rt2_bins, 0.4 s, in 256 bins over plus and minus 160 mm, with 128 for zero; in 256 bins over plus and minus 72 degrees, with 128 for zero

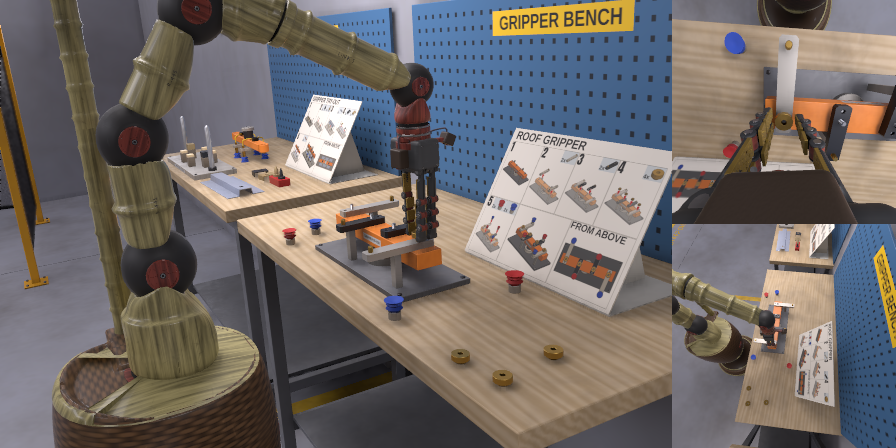R 532 -45 125, 0 0 -100, -10 99 0, 36. Base. Camera -117 -1114 521, 39 88 -29, 90 -43 -8

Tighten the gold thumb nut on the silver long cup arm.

0 128 128 128 128 128 149 186 128 128 128
